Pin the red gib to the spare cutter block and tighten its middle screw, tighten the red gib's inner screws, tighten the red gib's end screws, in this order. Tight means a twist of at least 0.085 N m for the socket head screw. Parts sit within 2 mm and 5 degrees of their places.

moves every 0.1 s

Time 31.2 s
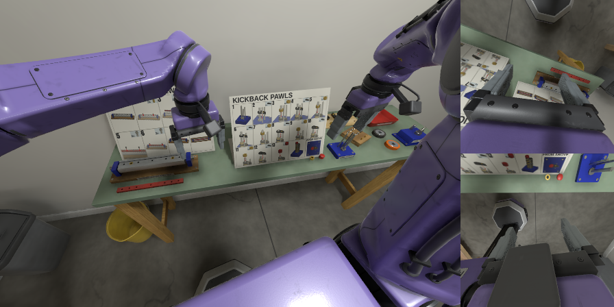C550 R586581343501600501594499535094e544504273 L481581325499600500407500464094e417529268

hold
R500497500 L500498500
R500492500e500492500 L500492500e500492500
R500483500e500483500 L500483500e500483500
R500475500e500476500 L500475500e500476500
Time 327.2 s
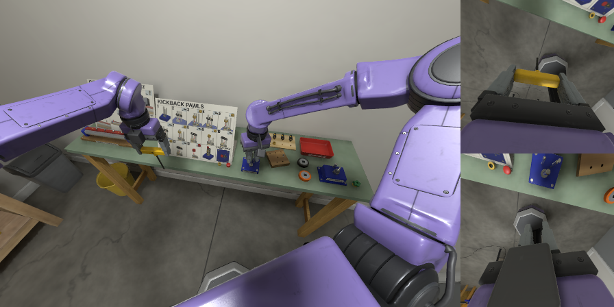C550 R522625351501600500597499522022e579526308 L433603340499600499600500492083e398541265

R533514519500501500500
R544519525e524518503
R553523530500501500500e528523504
R556525533500501500500e527526504
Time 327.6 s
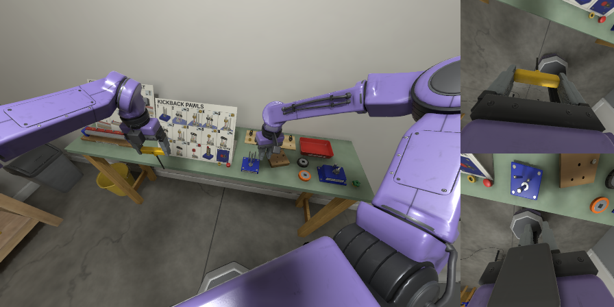C550 R538632361500600500598500521022e587532309 L433603340499600499600501492083e398542265

R557526535e523526505
R556526536e519528506
R555525536501501499500e515528507
R554524536501502499500e511528508
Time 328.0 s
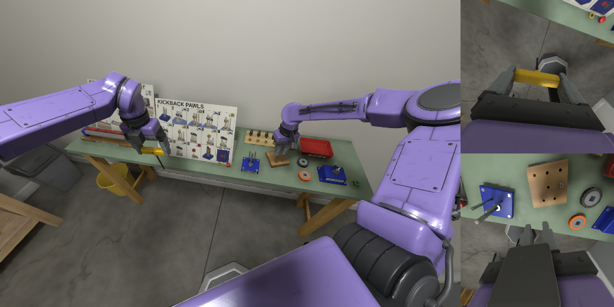C550 R556640372500600500598500521022e595542311 L433603340499600499600501492083e398542266

R547520538
R537518540
R521525535501501500500
R509535525
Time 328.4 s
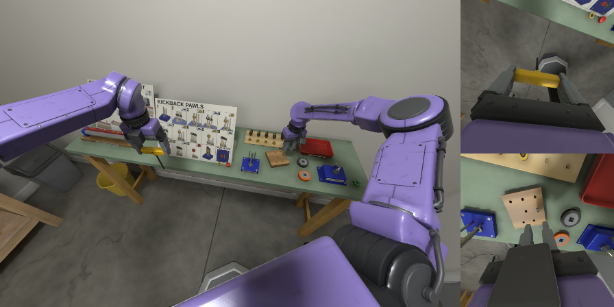C550 R572650387500600499598500519022e593552317 L433603340499600499600501492083e398541265

R501536514
R499530506
R498517502
R498507500
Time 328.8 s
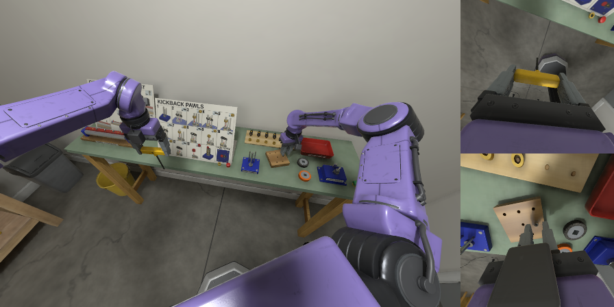C550 R572660390500600500598500518022e589559321 L433603340499600499600501492083e398541265

hold
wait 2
R500500500
hold
hold
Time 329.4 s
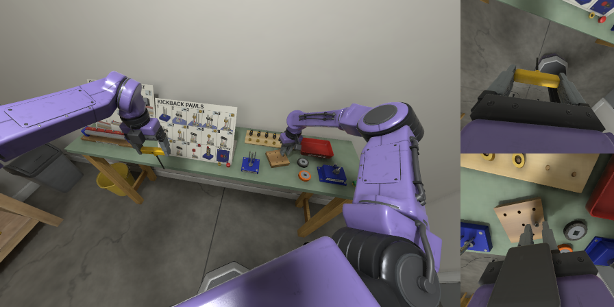C550 R572660390500600500598500518022e589559321 L433603340499600499600501492083e398542266

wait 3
R499501500
R499503500
R498505500
R499507500
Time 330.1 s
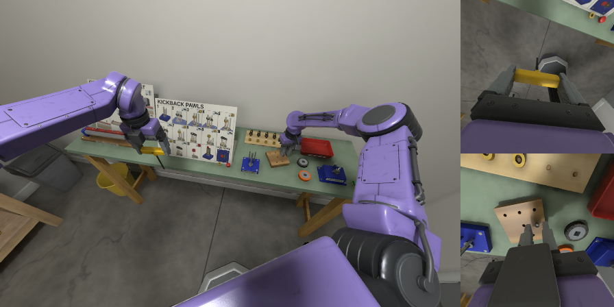C550 R571661390500600500598500518022e588559322 L433603340499600499600501492083e398542266

R499508500
R499507500
hold
hold
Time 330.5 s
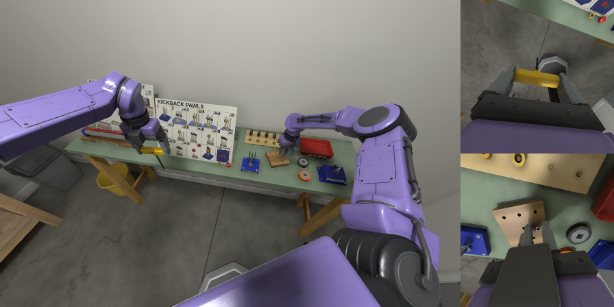C550 R571664390500600500598500518022e587561323 L433603340499600499600501492083e398542265

R500500500
hold
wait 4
R500499500500500500478
hold
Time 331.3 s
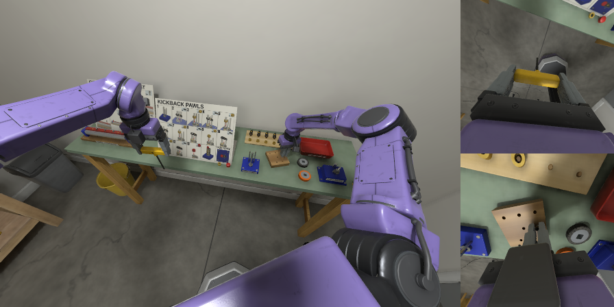C550 R571664390500600500598500518008e587561323 L433603340499600499600501492083e398542266

hold
hold
R500495499
R500487499e506495496
R499474496500499500500
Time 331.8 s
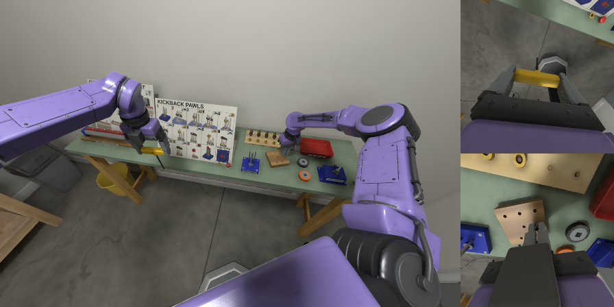C550 R571661390500600500598500518008e588560322 L433603340499600499600501492083e398541265

R498461490500497500500
R495458478500494500500
R492464463499489500500
R490476449499485499500e531480468
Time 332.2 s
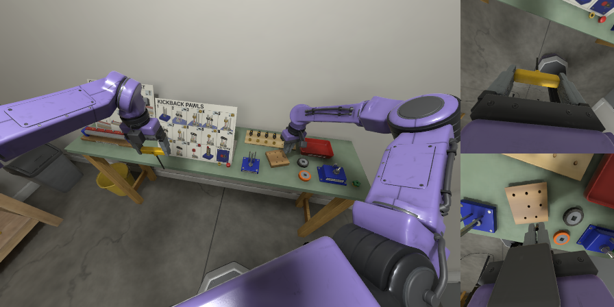C550 R569648383500600501597500525008e595550314 L433603340499600499600501492083e398541265

R489488441499483499500e533488466
R486496439499479500500e530495468
R482498439498474500500e525497471
R474495450499468500500e516498480
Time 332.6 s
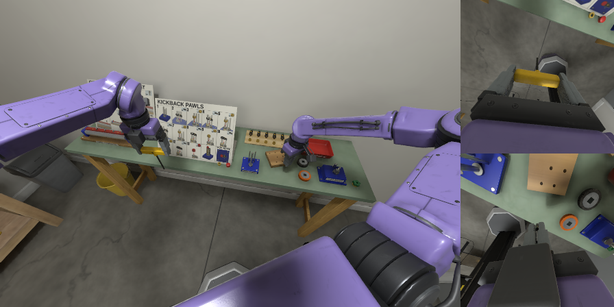C550 R564645361500600501587499550008e607547302 L433603340499600499600501492083e398542266

R467491467499461500500e504500495
R462488486499456499500e494500508
R459486499499454500500
R458485506500454500500
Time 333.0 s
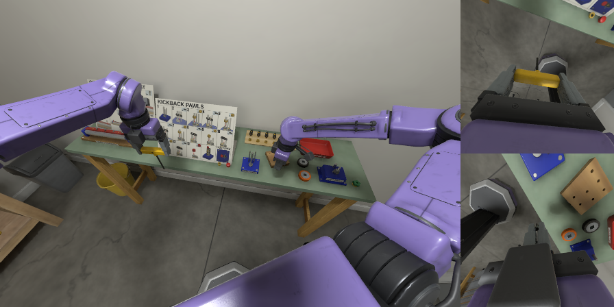C550 R549640353500600501542499591008e606546303 L433603340499600499600501492083e398541266

R458484508500454501500
R459484507500453501500
R459484506500453501500e478499518
R460484506500454501500e478500517
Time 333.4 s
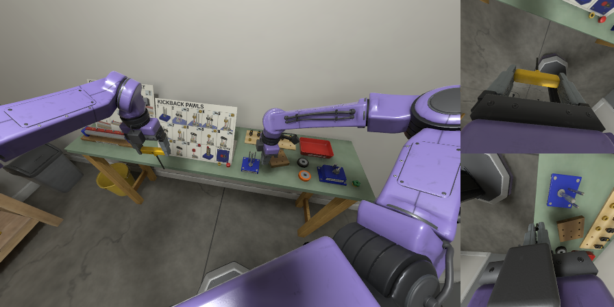C550 R533634356500600500483500599008e597544311 L433603340499600499600501492083e398541266

R459484507500454501500e477500517
R458484508501454501500e474500517
R458485508501454501500e474501516
R458485507501455501500e472502515
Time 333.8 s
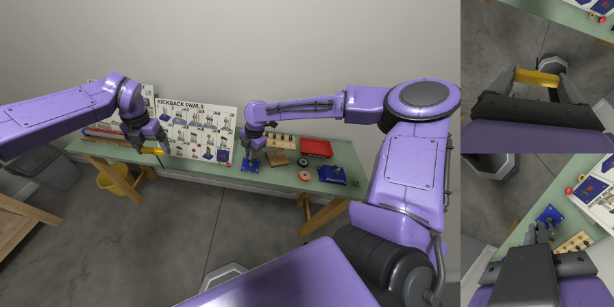C550 R517628358499600500430499572008e587544317 L433603340499600499600501492083e398542265

R460485507500456501500e473503514
R466487505500462500500e476503512
R474490504500472500500
R484494502501482501500
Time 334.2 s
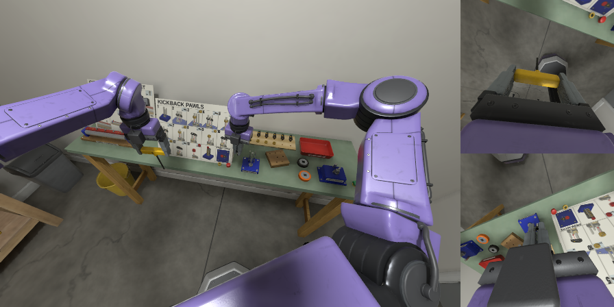C550 R506624359500600499407500537008e577545322 L433603340499600499600501492083e398542265

R493497501
hold
hold
hold
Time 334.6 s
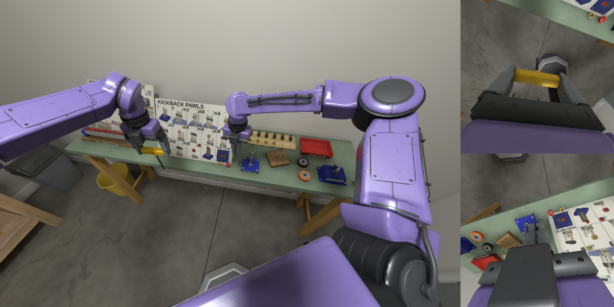C550 R504624359498600500405499530008e576545322 L433603340499600499600501492083e398542266

hold
B502500502
B507500507
B515500515
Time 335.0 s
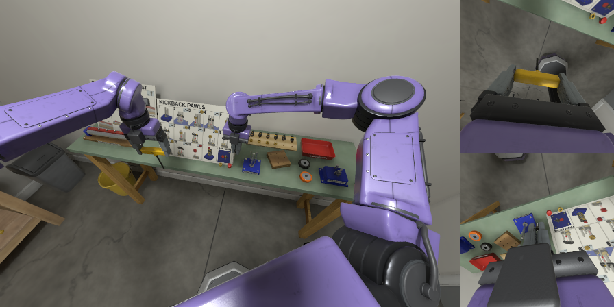C550 R504623360498600500405498530008e577546322 L433603340499600500600501492083e398542266

B524500523
R497502503 L497502503 B532501531
R497502503499500499500 B539501538
R497501502 B545502544
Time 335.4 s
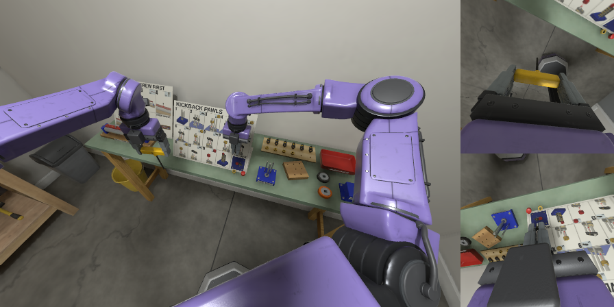C550 R504624359499600500405499530008e576545322 L433603340499600499600501492083e397542266

L498500500 B552502550
B557503556
B562503560
R498501501 L498501501 B565504565
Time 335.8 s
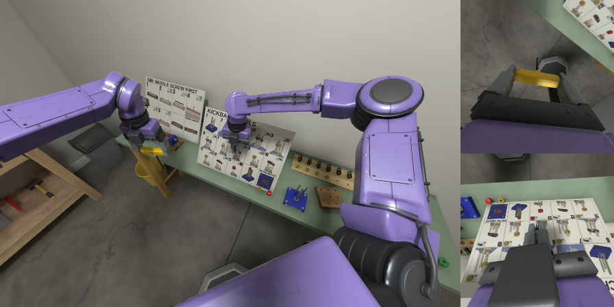C550 R504624360499600500405499530008e579545318 L432603340499600499600501492083e399542265

B568504567
B570505569
R498499499 B571505569
B571505569
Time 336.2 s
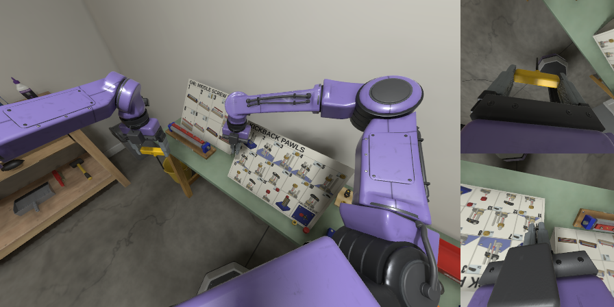C550 R504624359499600500405499530008e575545322 L433603340499600499600501492083e397542265

B570504566
B567504565
B564504563
B560504560
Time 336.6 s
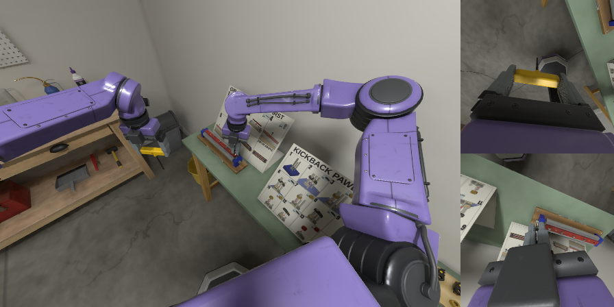C550 R504624359499600499405499530008e575545322 L433603340499600499600501492083e398542265

B555503554
B550503548
B544502541
R502499498 B536502535
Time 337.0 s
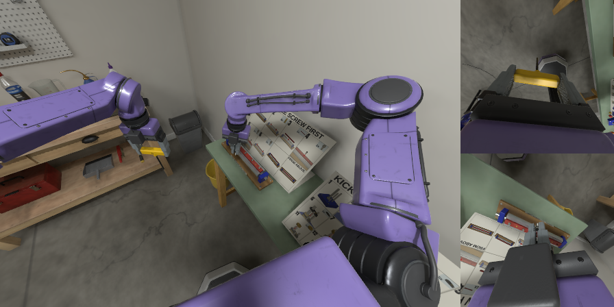C550 R504624359499600499405500530008e578545319 L433604340500600499600500492083e399542264

B528502527
L502498497 B521501520
R502498497 L502498497 B513501510
hold
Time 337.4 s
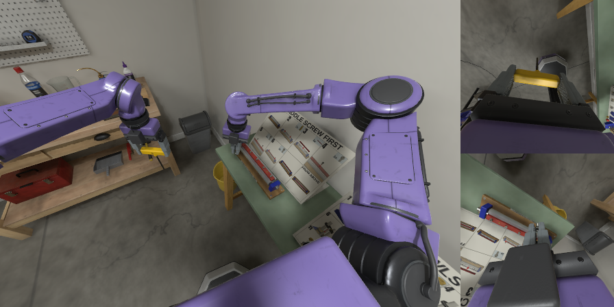C550 R505624359499600499405500530008e577545321 L433604340500600499600500492083e399542265

hold
hold
L501499499
hold
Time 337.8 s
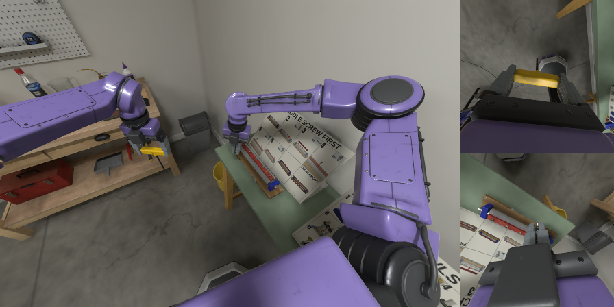C550 R504624360499600500405499530008e576545323 L433603340499600499600501492083e398542266

hold
hold
hold
hold
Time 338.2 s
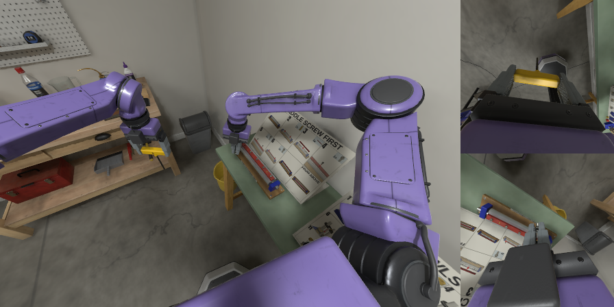C550 R504624359499600500405499530008e576545322 L433603340499600499600501492083e398542266

hold
hold
R500501501500499500500 B500500500
R503503507500494500500
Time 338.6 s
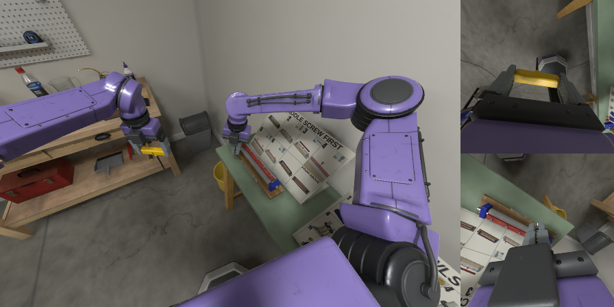C550 R505624360499600500404499529008e576545322 L433603340499600499600501492083e398542266

R507507514500487500500
R511512527500476500500
R513517537500467500500
R515521544500461500500
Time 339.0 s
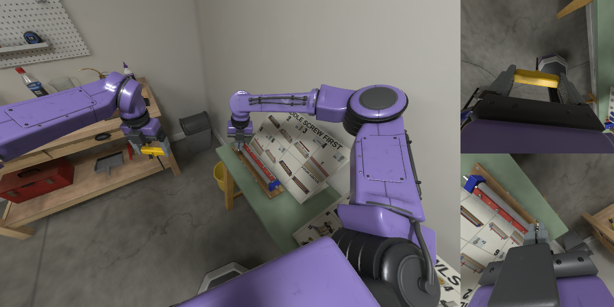C550 R508629370499600499400499497008e575551325 L433603340499600499600501492083e398542266

R515522547501459501500
R517522547501458501500e492532510
R518522547501458501500
R518522544501460500500
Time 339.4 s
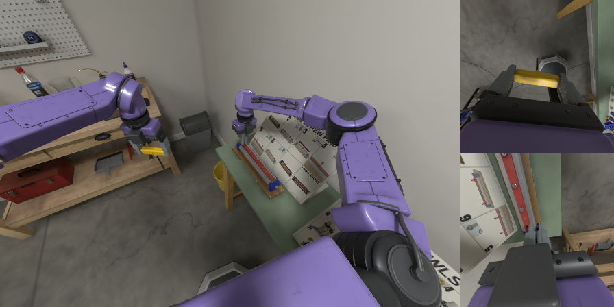C550 R515637387499600498416498446008e572562329 L433603340499600499600501492083e398542266

R515521539501464500500
R509521526502475500500
R504520514502486500500
R501514505
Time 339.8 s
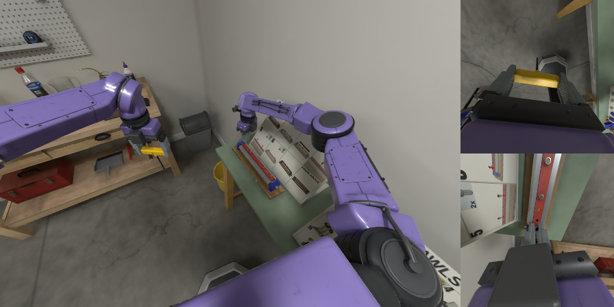C550 R519645396500600499435499424008e566570330 L433604340499600499600501492083e398542265

hold
hold
hold
hold
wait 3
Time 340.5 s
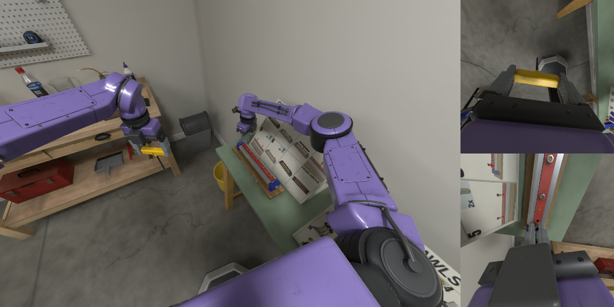C550 R519646397500600499436499423008e565571331 L433604340499600499600501492083e398542266

R500502499
R500504498
R500506499
R500506499
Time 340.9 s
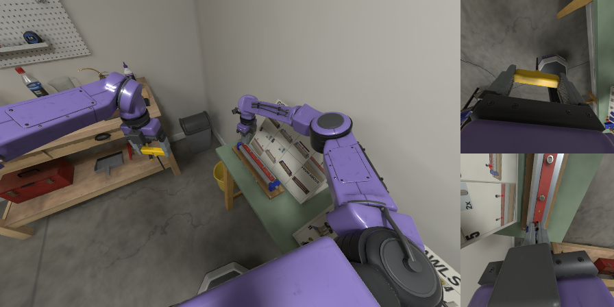C550 R519647396500600499436499423008e565571331 L433603340499600499600501492083e398542266

R500506500
R500505499
R500504499
R500503499
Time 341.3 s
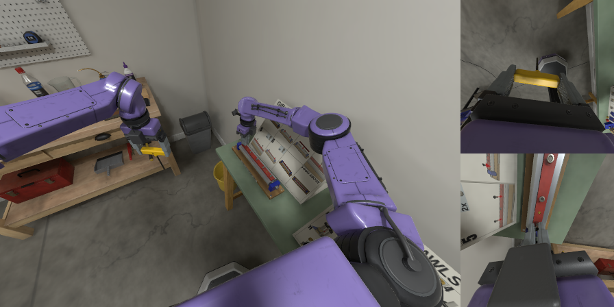C550 R519649396500600499436499423008e565572331 L433603340499600499600501492083e398542266

R500503499
R500503500
hold
R500501500
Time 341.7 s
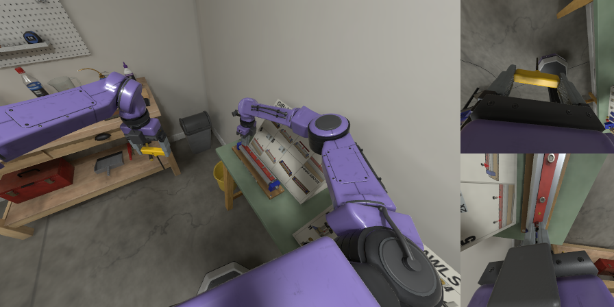C550 R519650396500600499436499423008e565573331 L433604340499600499600501492083e398542266

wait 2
R500502500
R500504500
R500505500
R501505500
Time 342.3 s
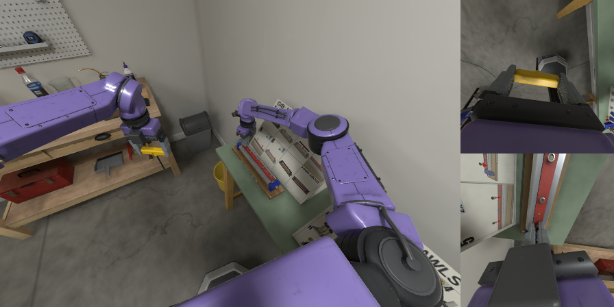C550 R519651396500600499436499423008e564573331 L433603340499600499600501492083e398542266

hold
R501505500499504500500
R501505500499524500500e499502500
R500505500499548500500e498499499
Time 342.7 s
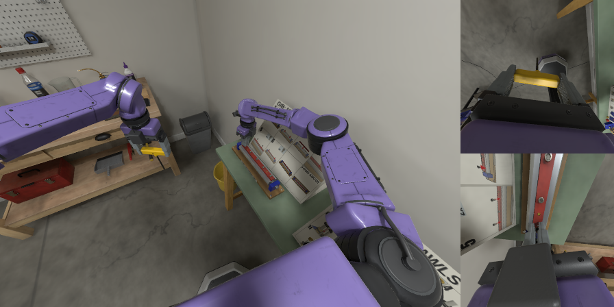C550 R519651397499600499433499426008e564573331 L433603340499600499600501492083e398542266

R500505499500564500500e497495501
R500505500500569500500e497493500
R500505500499569500500e495493500
R500505500499569499500e494495500
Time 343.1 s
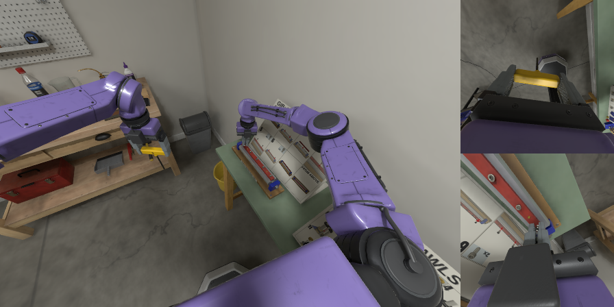C550 R518651397498600500400498507008e563571331 L433603340499600500600501492083e398542266

R500505500499570499500e494493499
R501505500499570499500
R501505500499570500500
R501505500499569500500
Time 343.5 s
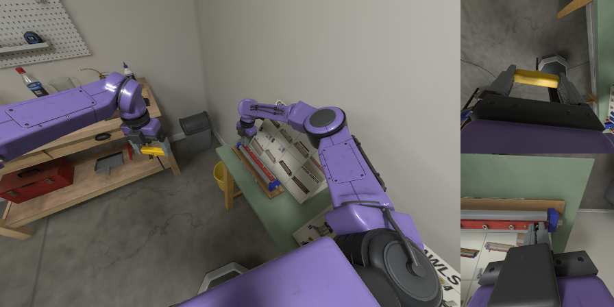C550 R518651397499600500443499582008e561567331 L433603340499600499600501492083e398542266

R501505500500570499500
R500505500499570499500e491495500
R500505500499570499500e492496499
R500503499499569500500
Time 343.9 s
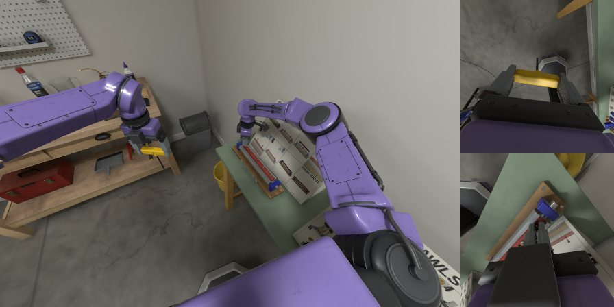C550 R518652398500600500528500596008e558564331 L433603340499600499600501492083e398542265

R500503499500569500500
R500503499500569500500
R500503499499570500500
R500503499499570500500e489494499
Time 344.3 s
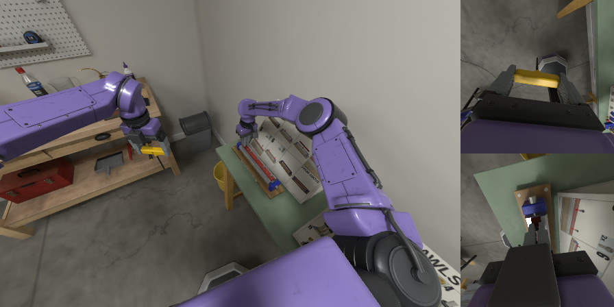C550 R519652398500600501592499538008e554561330 L433603340499600499600501492083e398542266

R500503499499570500500
R500503499499569500500
R499503498499569500500
R499503498499570499500e489497498
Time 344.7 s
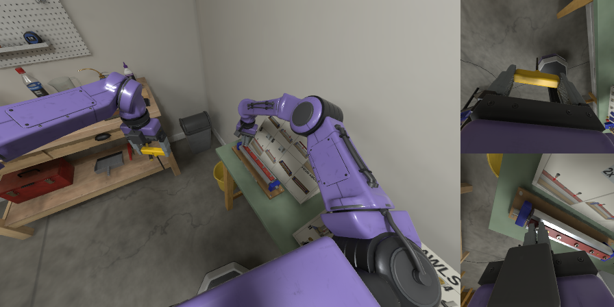C550 R519652398500600500588500452008e549559330 L433603340499600499600501492083e398542266

R499503498499570499500
R499503498500569500500
R499503498500569500500
R499503499500569500500
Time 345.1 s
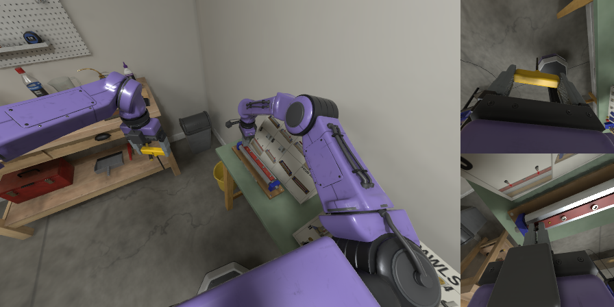C550 R519652397500600500518500402008e545557329 L433603340499600499600501492083e398542266

R499503499499570500500
R499502499499566500500
R499502499499545500500
R499502499500521500500
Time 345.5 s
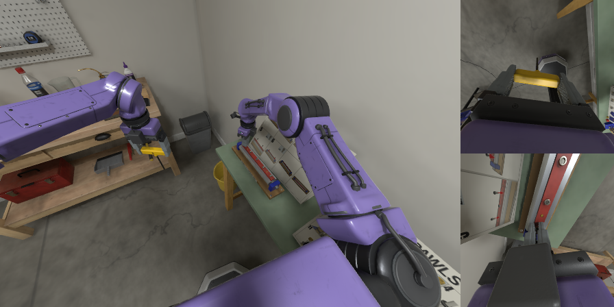C550 R519652396499600499442499419008e540556328 L433603340499600499600501492083e398542266

hold
hold
hold
R499502499499500500515
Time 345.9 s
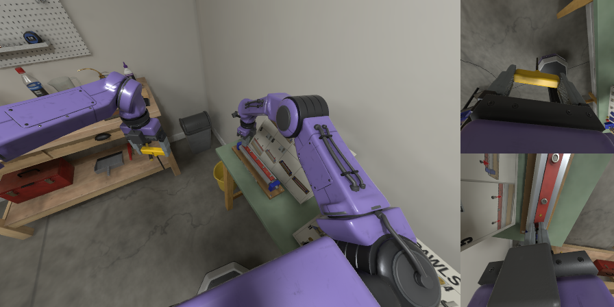C550 R519652396499600499438499421008e539556327 L433603340499600499600501492083e398542266

R499502499499500500510
hold
hold
R500500500500487500500
